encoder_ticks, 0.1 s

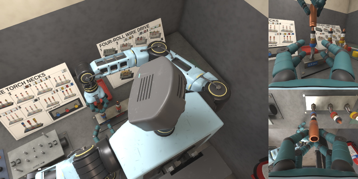R joints 87 -7 -86 78 -79 95 -4, 338 127 239, -26 0 -97, 0 -100 0, 20, tips 18 -16 130, 19 20 131, -19 7 130, -19 -3 131. L joints 29 55 -121 111 -101 -92 -141, 290 151 120, 90 -38 22, -39 -92 0, 42, tips 19 29 131, 19 -30 132, -19 -29 131, -19 29 131. Torso joints 782. Base. Camera -88 165 1079, 45 -23 -86, -49 -87 -2
3036,1966,1073,2934,1149,3131,2000,20,18,-16,130,19,20,131,-19,7,130,-19,-3,131,2378,2673,675,3310,897,1006,449,42,19,29,131,19,-30,132,-19,-29,131,-19,29,131,782,0,0,2048

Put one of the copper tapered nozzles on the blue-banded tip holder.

3029,1965,1065,2932,1142,3123,1996,5,18,-4,126,19,0,123,-19,-11,121,-19,16,119,2378,2673,675,3310,897,1006,449,42,19,29,131,19,-29,131,-19,-28,131,-19,29,131,782,0,0,2048
